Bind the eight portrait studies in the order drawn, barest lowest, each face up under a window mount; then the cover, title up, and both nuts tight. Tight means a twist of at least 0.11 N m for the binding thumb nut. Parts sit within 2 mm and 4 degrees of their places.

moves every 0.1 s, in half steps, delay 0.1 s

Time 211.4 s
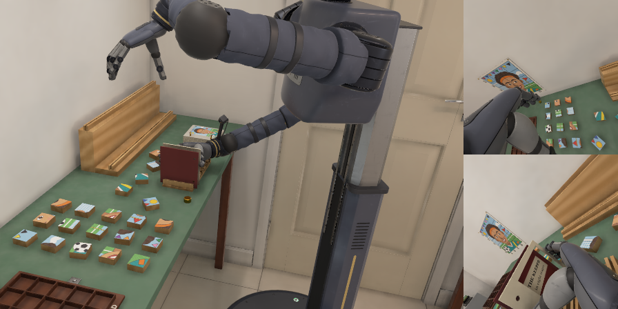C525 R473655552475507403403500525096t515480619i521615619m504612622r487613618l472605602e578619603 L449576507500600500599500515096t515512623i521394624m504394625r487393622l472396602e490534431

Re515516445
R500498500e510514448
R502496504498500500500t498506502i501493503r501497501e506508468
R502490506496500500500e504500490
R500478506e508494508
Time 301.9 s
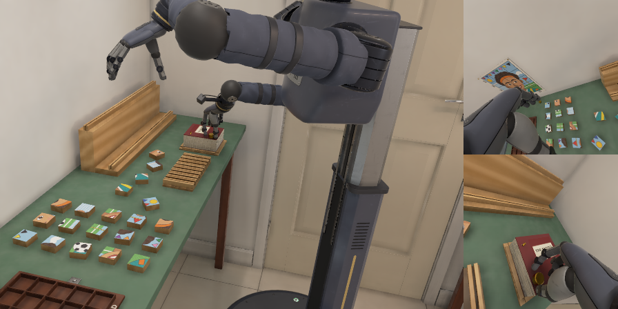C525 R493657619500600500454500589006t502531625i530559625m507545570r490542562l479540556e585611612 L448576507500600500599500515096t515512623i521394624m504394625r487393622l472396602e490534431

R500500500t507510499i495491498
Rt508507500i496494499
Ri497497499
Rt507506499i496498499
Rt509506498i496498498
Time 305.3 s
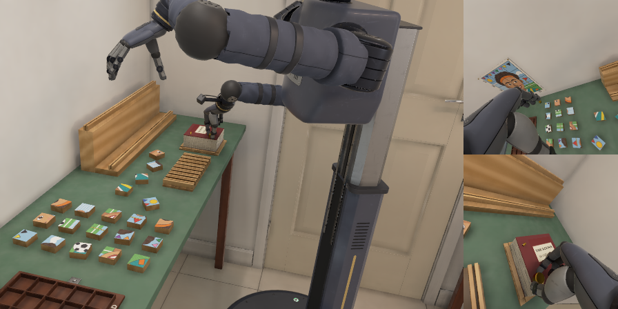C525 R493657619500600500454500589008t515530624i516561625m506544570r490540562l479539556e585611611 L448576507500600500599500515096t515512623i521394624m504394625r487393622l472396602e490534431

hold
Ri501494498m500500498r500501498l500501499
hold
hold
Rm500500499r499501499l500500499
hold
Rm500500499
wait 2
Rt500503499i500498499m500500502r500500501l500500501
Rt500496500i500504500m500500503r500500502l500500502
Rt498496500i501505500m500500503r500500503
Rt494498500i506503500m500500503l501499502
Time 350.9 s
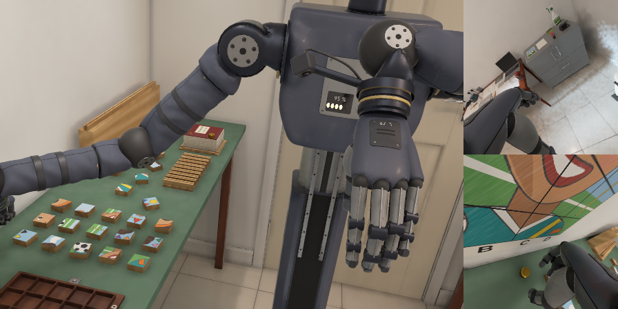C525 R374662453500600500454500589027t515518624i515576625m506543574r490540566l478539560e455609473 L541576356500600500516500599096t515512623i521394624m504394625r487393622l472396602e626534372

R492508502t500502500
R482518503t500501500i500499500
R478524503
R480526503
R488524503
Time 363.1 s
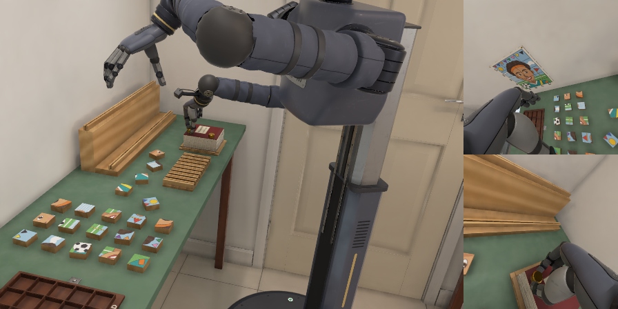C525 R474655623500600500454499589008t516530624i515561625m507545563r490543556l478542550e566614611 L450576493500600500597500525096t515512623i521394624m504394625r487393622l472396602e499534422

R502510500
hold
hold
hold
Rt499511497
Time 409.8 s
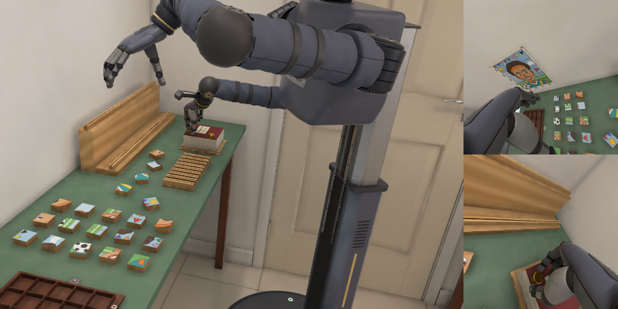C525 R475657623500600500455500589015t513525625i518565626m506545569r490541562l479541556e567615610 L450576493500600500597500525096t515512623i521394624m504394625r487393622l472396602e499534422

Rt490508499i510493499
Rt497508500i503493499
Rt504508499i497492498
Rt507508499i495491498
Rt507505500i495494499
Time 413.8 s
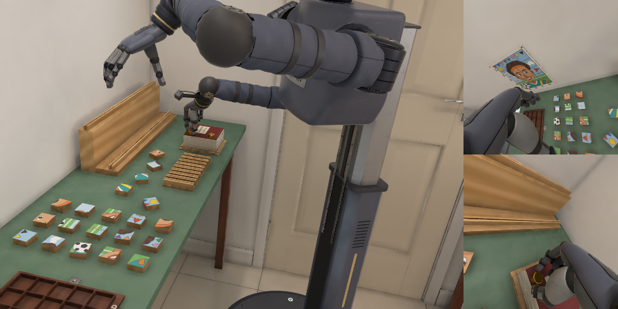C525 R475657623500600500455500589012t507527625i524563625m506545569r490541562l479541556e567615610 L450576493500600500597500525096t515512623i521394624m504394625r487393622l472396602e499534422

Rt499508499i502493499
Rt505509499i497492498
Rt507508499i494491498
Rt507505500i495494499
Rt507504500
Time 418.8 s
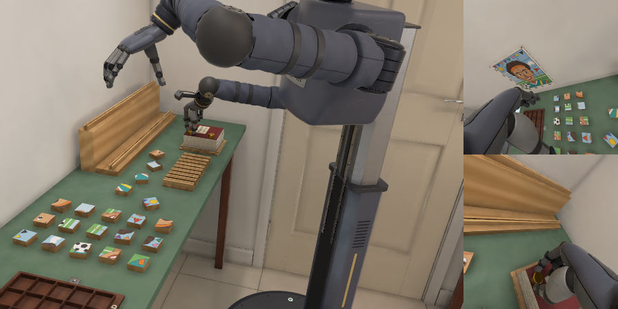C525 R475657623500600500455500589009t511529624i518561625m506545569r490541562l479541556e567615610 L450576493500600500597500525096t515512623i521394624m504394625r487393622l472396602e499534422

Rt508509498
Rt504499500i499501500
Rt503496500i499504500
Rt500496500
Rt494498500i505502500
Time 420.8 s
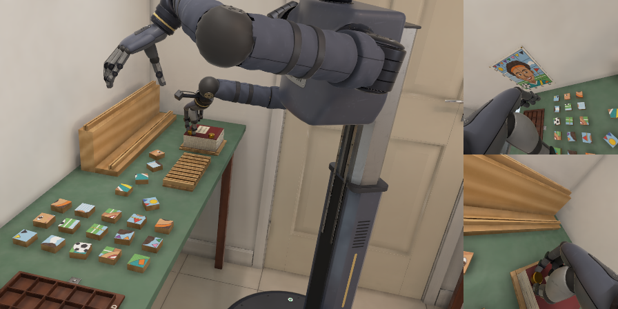C525 R475657623500600500455500589009t512529625i517561625m506545569r490541562l479541556e567615610 L450576493500600500597500525096t515512623i521394624m504394625r487393622l472396602e499534422

Rt504500500i498500500
Rt503497500i499503500
Rt502496500i499504500
Rt497497500i502503500
Rt491500500i509500500
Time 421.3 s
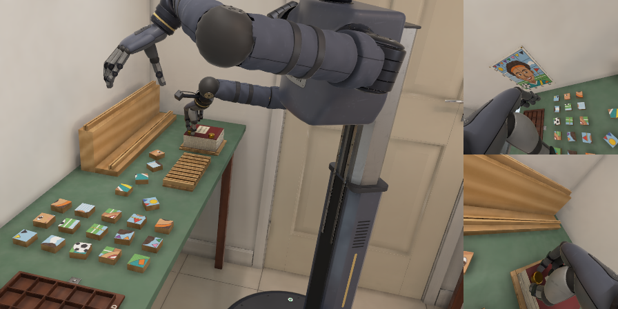C525 R475657623500600500455500589015t516525625i516565625m507545569r490541562l479541556e567615610 L450576493500600500597500525096t515512623i521394624m504394625r487393622l472396602e499534422

Rt486505500i513496500
Rt487507499i512493499
Rt494508499i506493499
Rt501508500i499492499
Rt506509500i495491499
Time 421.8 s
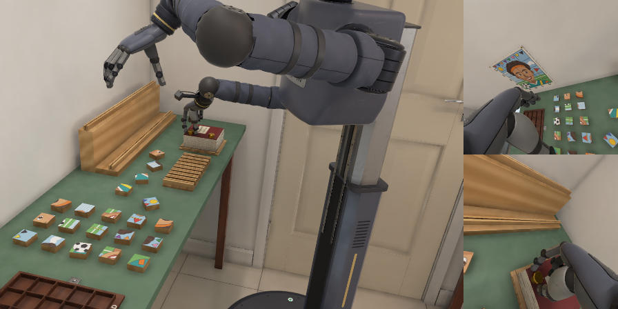C525 R475657623500600500455500589002t501533624i529557625m506545569r490541562l479541556e567615610 L450576493500600500597500525096t515512623i521394624m504394625r487393622l472396602e499534422

Rt508506500i495493499
Ri496495498
Rt507504499i496495498
Rt508504499i495496498
Rt510504499i495496498
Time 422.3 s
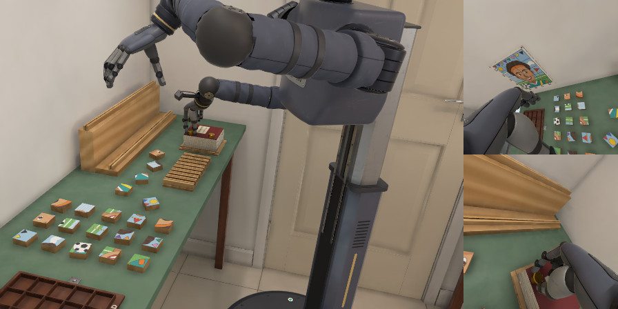C525 R475657623500600500455500589003t504533625i525557626m506545569r490541562l479541556e567615610 L450576493500600500597500525096t515512623i521394624m504394625r487393622l472396602e499534422

Rt510505498i494496497
Rt511506498i495495497
Rt510507498i495494497
Rt509508498
Rt505500500i497500500
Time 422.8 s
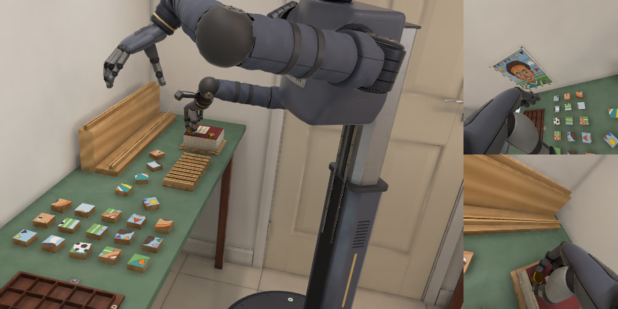C525 R475657623500600500455500589009t513529625i517561625m506545569r490541562l479541556e567615610 L450576493500600500597500525096t515512623i521394624m504394625r487393622l472396602e499534422

Rt503498500i498502500
Rt502496500i498504500
Rt500497500i501503500
Rt493499500i506501500
Rt488503500i512497500
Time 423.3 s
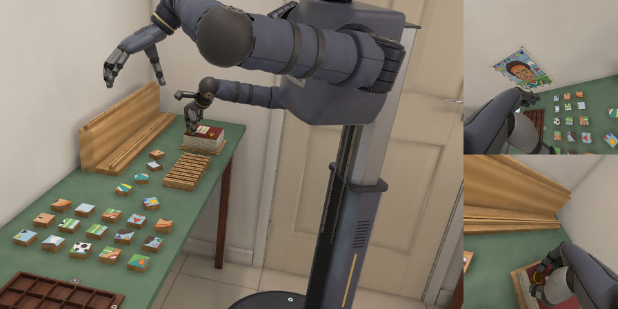C525 R475657623500600500455500589015t514525625i517565625m507545569r490541562l479541556e567615610 L450576493500600500597500525096t515512623i521394624m504394625r487393622l472396602e499534422

Rt485507500i513494500
Rt491508499i509493499
Rt498508499i501493499
Rt505508499i496492498
Rt507508499i494492498
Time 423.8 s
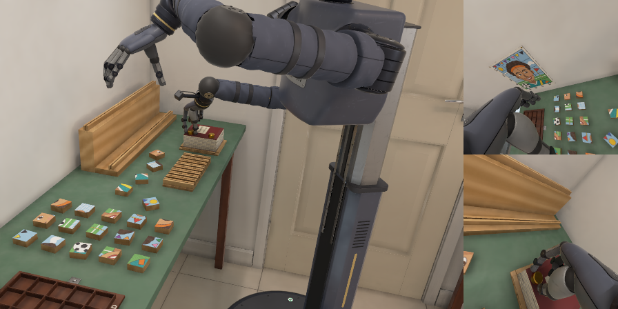C525 R475657623500600500455500589001t502534624i528556625m506545569r490541562l479541556e567615610 L450576493500600500597500525096t515512623i521394624m504394625r487393622l472396602e499534422

Rt507505500i496495499
Rt508504500
Ri496495498
R500500500t509504499i495496498
Rt510504499i494496498
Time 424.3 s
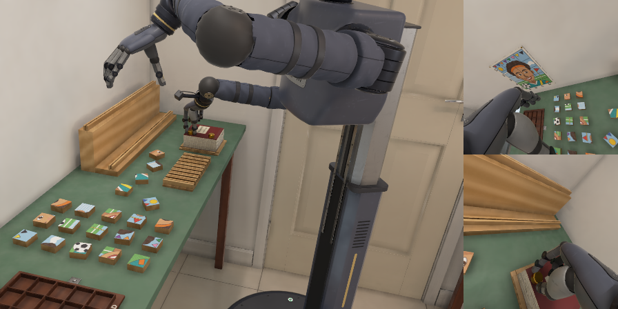C525 R475657623500600500455500589004t505533625i525557625m506545569r490541562l479541556e567615610 L450576493500600500597500525096t515512623i521394624m504394625r487393622l472396602e499534422

Rt511505498i494495497
Rt511506498i495494497
Ri496493498
Rt507509498
Rt503500500i498501500
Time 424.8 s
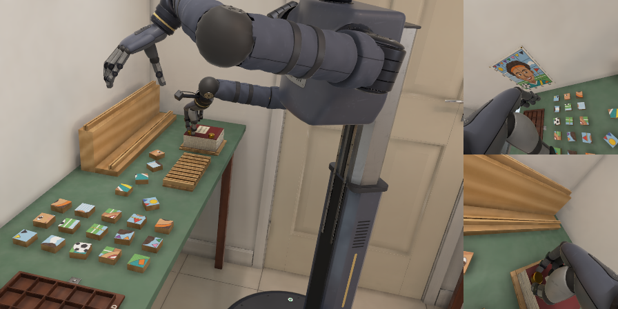C525 R475657623500600500455500589009t514529625i516561626m506545569r490541562l479541556e567615610 L450576493500600500597500525096t515512623i521394624m504394625r487393622l472396602e499534422

Rt503497500i499504500
Rt501496499i499504499
Rt496497499i504502499
Rt489501500i510499500
Rt486505500i514495500
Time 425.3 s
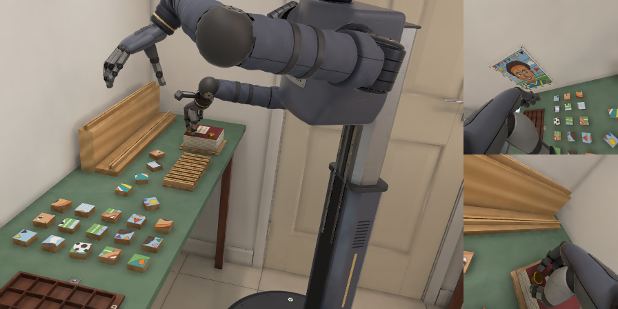C525 R475657623500600500455500589014t511525624i520565625m506545569r490541562l479541556e567615610 L450576493500600500597500525096t515512623i521394624m504394625r487393622l472396602e499534422

Rt488507500i511493500
Rt495508500i504493499
Rt503509500i498492499
Rt507509499i495491498
Rt508505500i495494499
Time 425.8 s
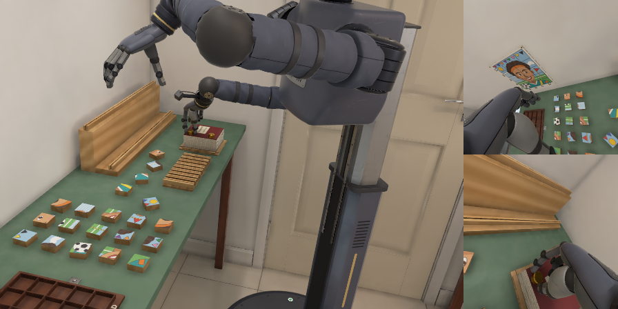C525 R475657623500600500455500589000t502534625i528555625m506545569r490541562l479541556e567615610 L450576493500600500597500525096t515512623i521394624m504394625r487393622l472396602e499534422

hold
Rt508504499i496495498
Rt508504499i495496498
Rt510504498i495496497
Rt510505498i494496497
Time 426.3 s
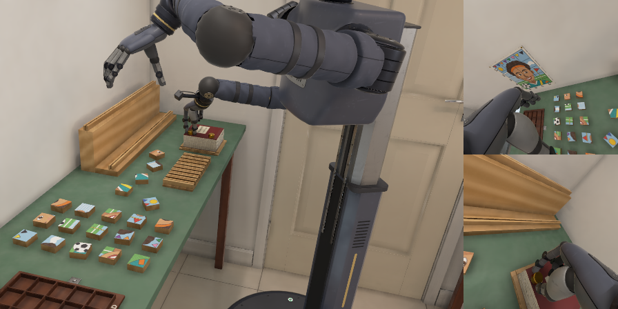C525 R475657623500600500455500589005t506531624i524558626m506545569r490541562l479541556e567615610 L450576493500600500597500525096t515512623i521394624m504394625r487393622l472396602e499534422

Rt510506498i494495497
Rt510507499i495494498
Rt509508498
Rt505500500i498500500
Rt503497500i499502500
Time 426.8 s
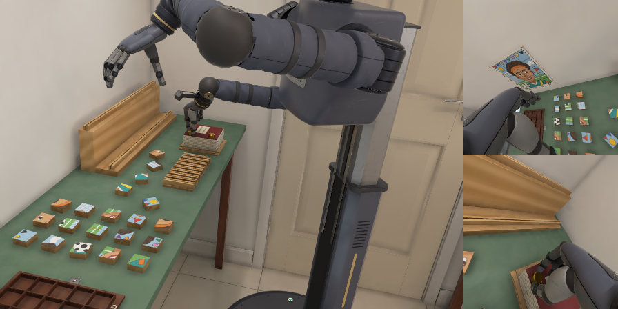C525 R475657623500600500455500589009t515529625i516562625m506545569r490541562l479541556e567615610 L450576493500600500597500525096t515512623i521394624m504394625r487393622l472396602e499534422

Rt502496500i499504500
Rt498497500i501503500
Rt491499500i507501500
Rt486504500i512496500
Rt486507500i513493500
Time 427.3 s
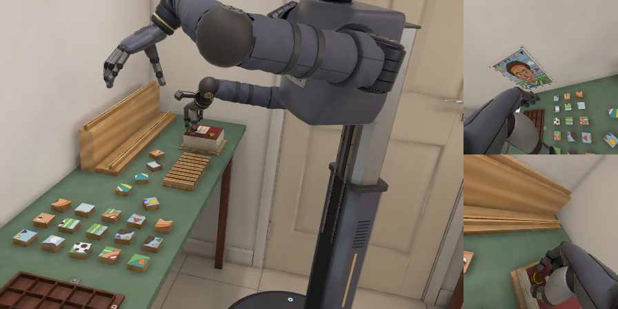C525 R475657623500600500455500589013t508526625i523564626m506545569r490541562l479541556e567615610 L450576493500600500597500525096t515512623i521394624m504394625r487393622l472396602e499534422

Rt492508499i507493499
Rt500508499i500493498
Rt506509499i496492498
Rt507508499i495492498
Rt507505500i496495499
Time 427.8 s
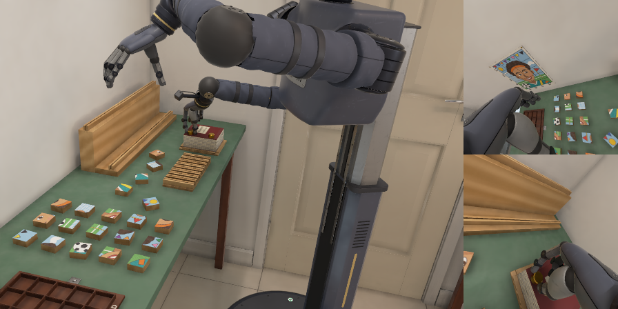C525 R475657623500600500455500589000t502535624i528555625m506545569r490541562l479541556e567615610 L450576493500600500597500525096t515512623i521394624m504394625r487393622l472396602e499534422

Rt508504500
Rt509504500i496496498
Rt509504499i494496498
Rt510504499i494496498
Rt511505498i494495498
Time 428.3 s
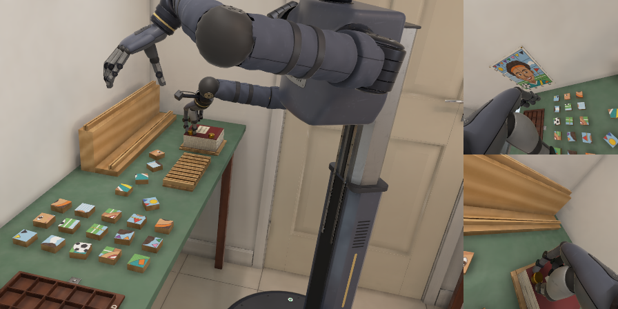C525 R475657623500600500455500589006t507531625i522559626m506545569r490541562l479541556e567615610 L450576493500600500597500525096t515512623i521394624m504394625r487393622l472396602e499534422

Rt510507498i495494498
Rt509508498
Rt507509498
Rt504499499i498502499
Rt503496499i499504499
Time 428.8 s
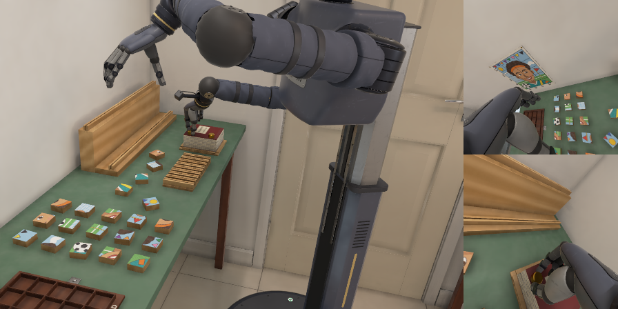C525 R475657623500600500455500589010t515528625i516562626m506545569r490541562l479541556e567615610 L450576493500600500597500525096t515512623i521394624m504394625r487393622l472396602e499534422

Rt500496499
Rt494498500i505502500
Rt488502500i510498500
Rt486506500i513495500
Rt490508500i510493500
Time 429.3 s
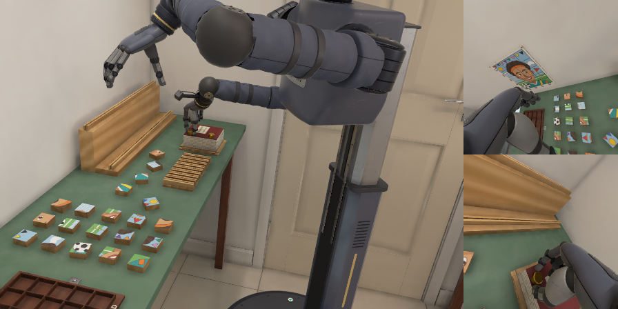C525 R475657623500600500455500589011t505527624i526563625m506545569r490541562l479541556e567615610 L450576493500600500597500525096t515512623i521394624m504394625r487393622l472396602e499534422

Rt497508500i503493499
Rt504509500i497492499
Rt507508499i495491498
Rt508505500i496494499
Ri496495498
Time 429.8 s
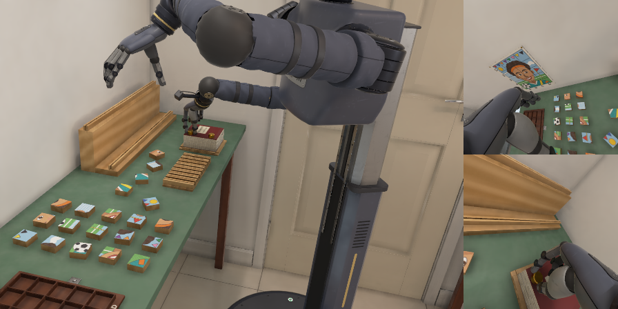C525 R475657623500600500455500589001t503534624i528556625m506545569r490541562l479541556e567615610 L450576493500600500597500525096t515512623i521394624m504394625r487393622l472396602e499534422

Rt507504500i495495498
Rt509504499i495496498
Rt510504499i495496498
Rt511505498i494495497
Rt510506498i494494497
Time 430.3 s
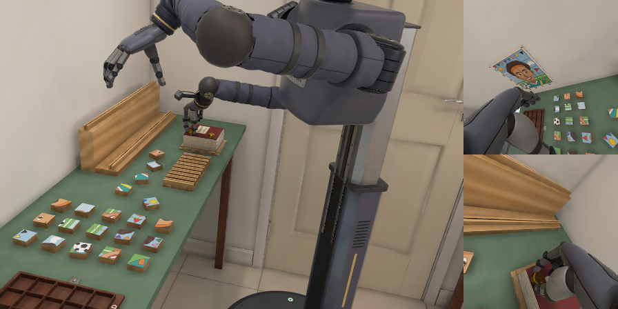C525 R475657623500600500455500589007t508530625i522560626m506545569r490541562l479541556e567615610 L450576493500600500597500525096t515512623i521394624m504394625r487393622l472396602e499534422

Rt510507498i495493498
hold
Rt504508498i499493498
Rt503502499i500498499
Rt502497499i500503499
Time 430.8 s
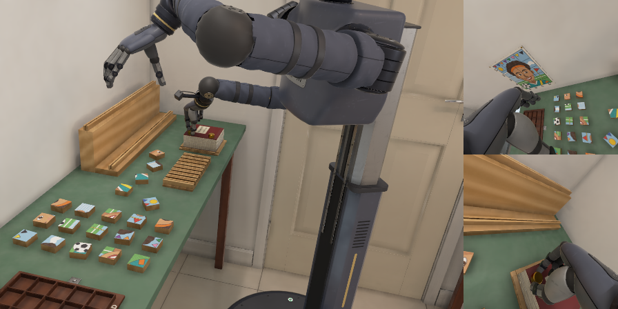C525 R475657623500600500455500589009t515529625i515561626m507545569r490541562l479541556e567615610 L450576493500600500597500525096t515512623i521394624m504394625r487393622l472396602e499534422

Rt502496500i500504500
Ri499503500
Rt499498500
Ri500501500
hold
Rt500501500m500500501
Rt499502500i499502500m500499504r500499503l500500501
Rl500500502
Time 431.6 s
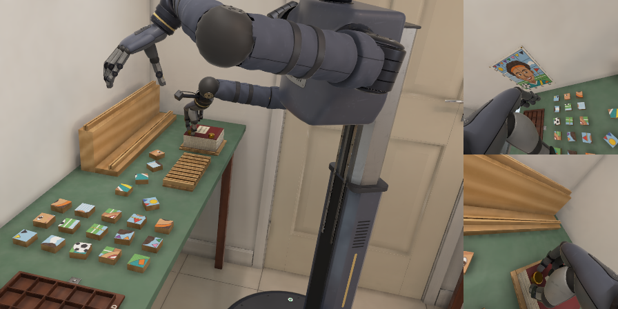C525 R475657623500600500455500589015t516525624i515565625m507544570r490541562l479541556e567615610 L450576493500600500597500525096t515512623i521394624m504394625r487393622l472396602e499534422

Rt499504500i500496500m500499504r500499503l500498503
Rt500504500
Rt500504500i501494500
Rt500499500i501495500
Rt500502499i500497499
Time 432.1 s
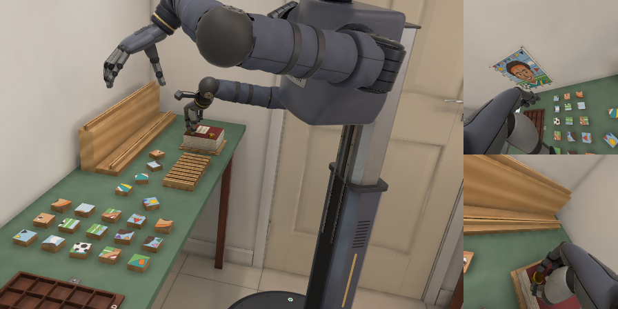C525 R475657623500600500455500589010t515528624i516562626m507543575r490540566l478539560e567615610 L450576493500600500597500525096t515512623i521394624m504394625r487393622l472396602e499534422

Rt501507498i501493497m500500497r500501498l501501498
Ri501494498r500500497
Rm500500497r500500497l501500497
Rm500500497r500500497l500500498
Rm500500497r500500497l500500498
Rm500500497r500500497l500500498
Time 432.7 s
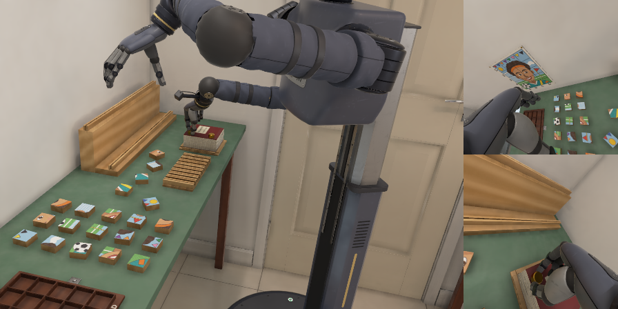C525 R475657623500600500455500589009t515529624i516562625m507543570r490540562l479540556e567615610 L450576493500600500597500525096t515512623i521394624m504394625r487393622l472396602e499534422

Rm500500497r500501497l500501498
hold
Rm500500498l500501498
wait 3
Rm500501499r500501499
hold
hold
Rt500503499i500497499m500499502r500499502l500500501
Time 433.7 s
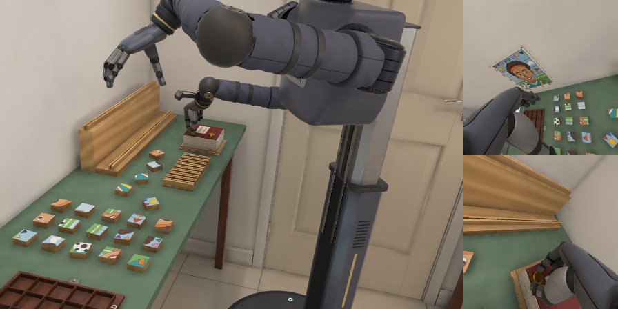C525 R475657623500600500455500589009t515529624i516562625m507545565r490542558l478541553e567615610 L450576493500600500597500525096t515512623i521394624m504394625r487393622l472396602e499534422

Rt500496500i500504500m500499503l500500502
Rt499495500i502505500m500500503r500499503
Rt494497500i507503500m500500503r500500503l501499502
Rt488502500i511498500l501499502
Rt486506500i512494500m500500502r500500502
Rt490508500i508493500m500500502l500500501
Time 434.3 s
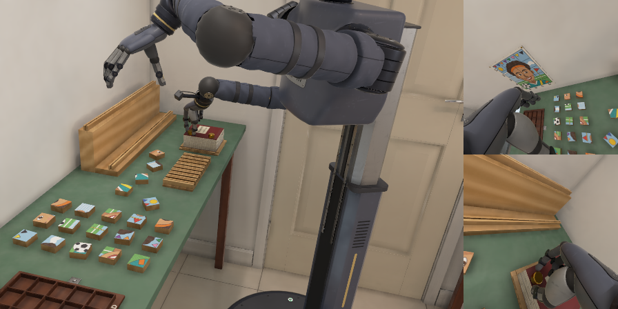C525 R475657623500600500455500589013t506526624i525564625m507544570r490541562l479540556e567615610 L450576493500600500597500525096t515512623i521394624m504394625r487393622l472396602e499534422

Rt498508500i502493500r500500501l500500501
Rt505509500i497492499r500500501
Rt507508499i495491498m500500501r500500501l500500501
Rt507505499i496495498
Rt507504499i496496498r500500501
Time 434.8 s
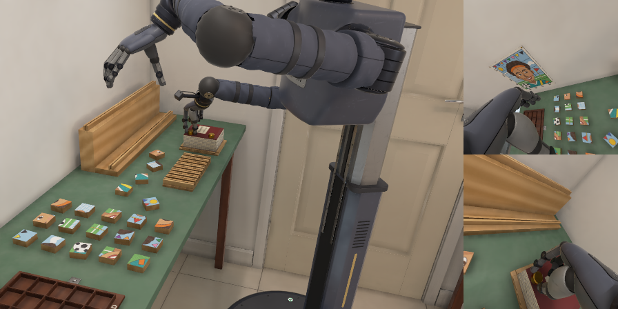C525 R475657623500600500455500589000t502535624i528556626m507544572r490541564l478540557e567615610 L450576493500600500597500525096t515512623i521394624m504394625r487393622l472396602e499534422

Rt508503499i496496498
Rt509503499i495497498
Rt510504499i494497498
Rt511505499i494496498
Rt510506498i494495498m500500501
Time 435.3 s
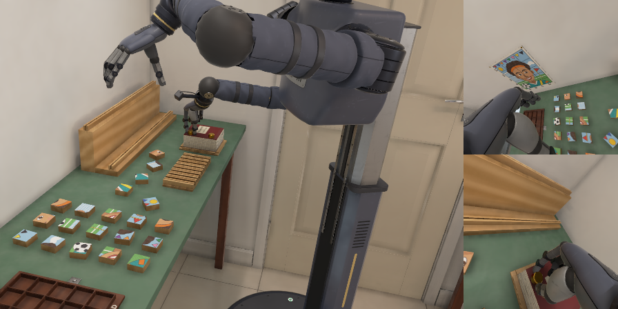C525 R475657623500600500455500589006t507531624i522560626m507544572r490541565l478540557e567615610 L450576493500600500597500525096t515512623i521394624m504394625r487393622l472396602e499534422

Rt510507498l500500501
Ri497493498
Rt505499500i498501500
Rt503496500i499504500
Rt501496500i499505500
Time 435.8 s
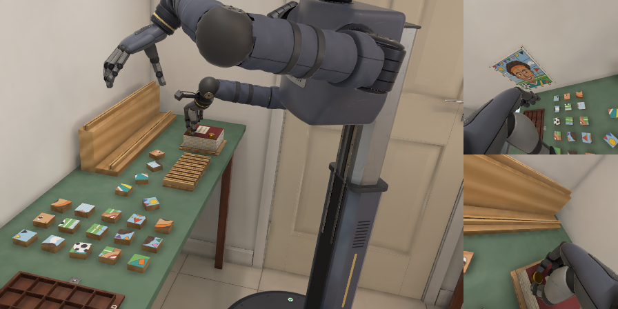C525 R475657623500600500455500589010t516528624i515562626m507544573r490541565l478540558e567615610 L450576493500600500597500525096t515512623i521394624m504394625r487393622l472396602e499534422

Rt496497500i503503500
Rt489501500i509500500
Rt485505500i514495500
Rt487507500i513493500
Rt495508499i506492499
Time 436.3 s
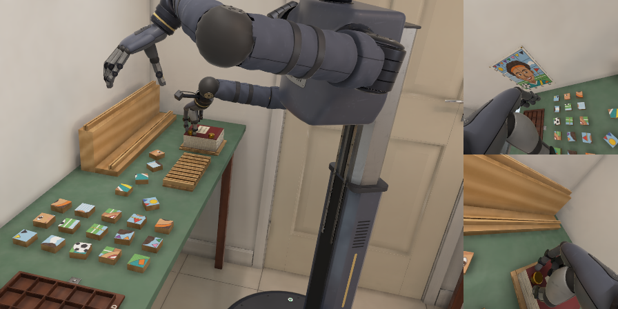C525 R475657623500600500455500589011t504528624i527563626m507544573r490541565l478540558e567615610 L450576493500600500597500525096t515512623i521394624m504394625r487393622l472396602e499534422

Rt502508499i498492498
Rt506509499i494491498
Rt507506500i495494499
Rt507505500
Rt507504499i496496498
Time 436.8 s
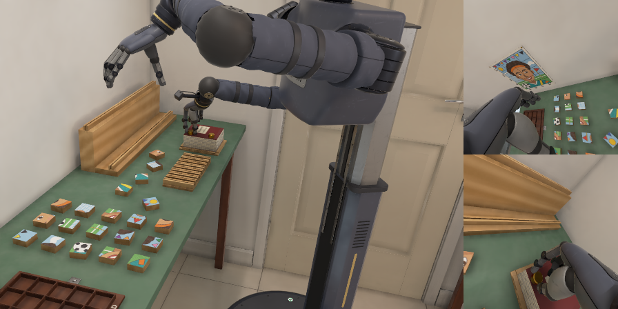C525 R475657623500600500455500589001t503534624i527556625m507544573r490541565l478540558e567615610 L450576493500600500597500525096t515512623i521394624m504394625r487393622l472396602e499534422

Rt508504499i495496498
Rt509504499i494497498
Rt510504499i494496498
Rt511505499i494496498
Rt511506498i495495498
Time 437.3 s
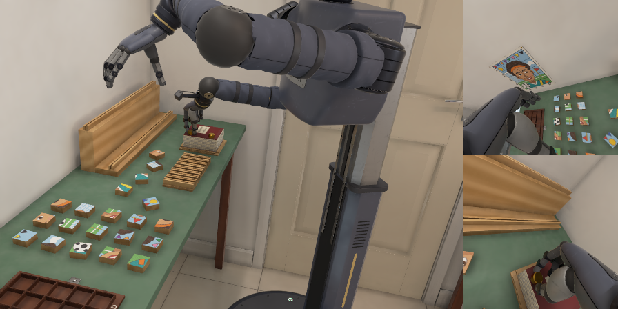C525 R475657623500600500455500589006t507531624i521560626m507544573r490541565l478540558e567615610 L450576493500600500597500525096t515512623i521394624m504394625r487393622l472396602e499534422

Rt510507498
Rt507499500i497501500
Rt506497500i498504500
Rt504496500i499505500
R500500500t499497500i501504500
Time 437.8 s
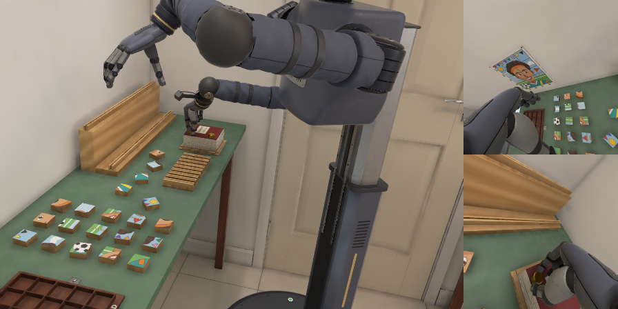C525 R475657623500600500455500589012t516527624i515564626m507544573r490541565l478540558e567615610 L450576493500600500597500525096t515512623i521394624m504394625r487393622l472396602e499534422

Rt492499500i507501500
Rt486503500i512497500
Rt486507500i514493500
Rt491508500i508493500
Rt499508500i501492499
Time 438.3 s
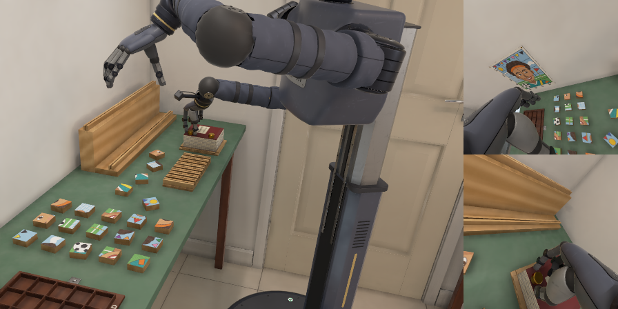C525 R475657623500600500455500589009t502529624i529562626m507544573r490541565l478540558e567615610 L450576493500600500597500525096t515512623i521394624m504394625r487393622l472396602e499534422

Rt505509499i496491498
Rt507508499i495491498
Rt507505500i496495499
Rt507503499i496497498
Rt508503499i495497498
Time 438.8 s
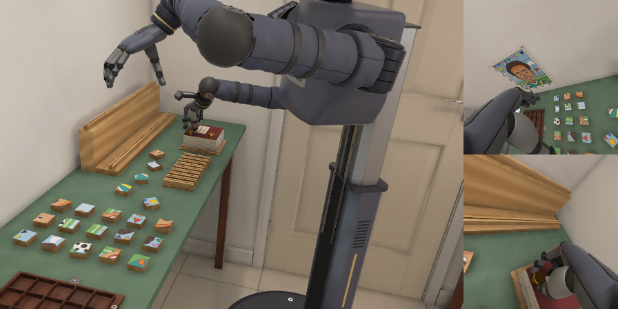C525 R475657623500600500455500589000t502535624i527555626m507544573r490541565l478540558e567615610 L450576493500600500597500525096t515512623i521394624m504394625r487393622l472396602e499534422

Rt510503499i495497498
Rt512503499i495497498
Rt513504499i494497498
R502500500500500500500t512505498i494496498
Rt509506498i495495498
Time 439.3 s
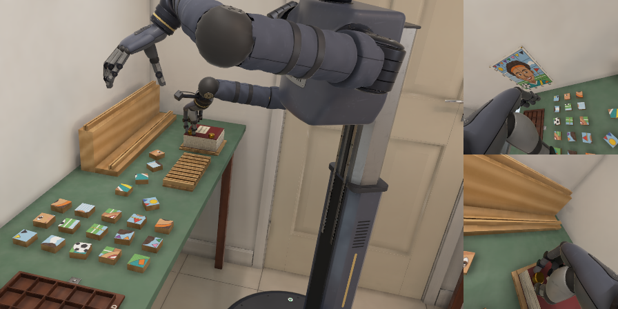C525 R474657623499600500454500589006t511531624i520559625m507544573r490541565l478540558e567615610 L450576493500600500597500525096t515512623i521394624m504394625r487393622l472396602e499534422

R506500504
Rt501496501i497504501
R510502504t499492501i498508501 L504498502
Ri499508501
Rt494496500i505503500
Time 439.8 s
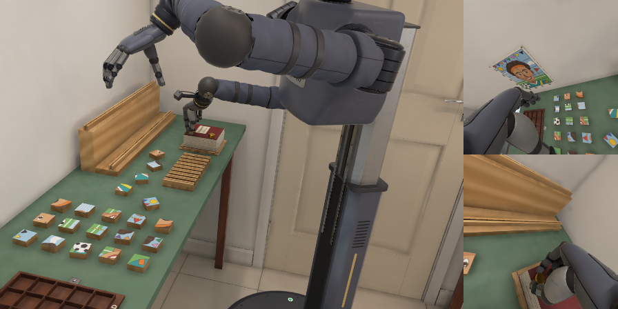C525 R475657623500600500454500589012t517527624i515564626m507544573r490541565l478540558e567614610 L450576493500600500597500525096t515512623i521394624m504394625r487393622l472396602e499534422

Rt488501500i511499500
Rt485506500i514495500
Rt488508500i510493500
Rt495508499i503493499
Rt503508499i498492498
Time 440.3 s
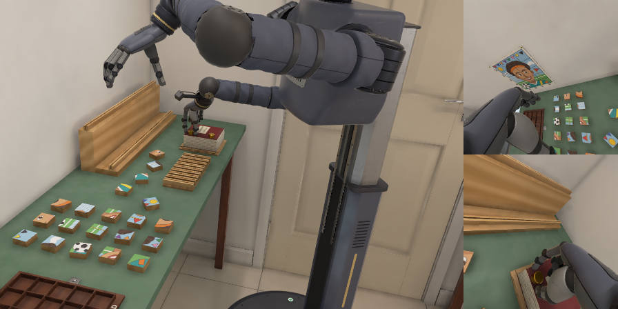C525 R475657623500600500455500589006t501531624i530560626m507544573r490541565l478540558e567614610 L450576493500600500597500525096t515512623i521394624m504394625r487393622l472396602e499534422

Rt507509499i495491498
Rt507505500i496494499
Ri496496499
Rt507503500
Rt509503499i495497498
Rt510503499i494497498
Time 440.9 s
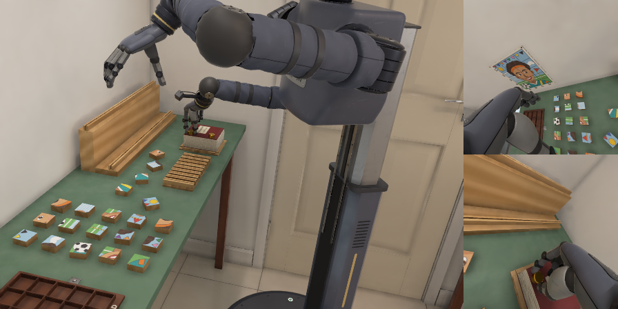C525 R475657623500600500454500589000t503534624i526556625m507544573r490541565l478540558e567614610 L450576493500600500597500525096t515512623i521394624m504394625r487393622l472396602e499534422

Rt512503499i494497498
Rt513504499i494496498
Rt513506499i494496498
Rt508507498
Rt504506498
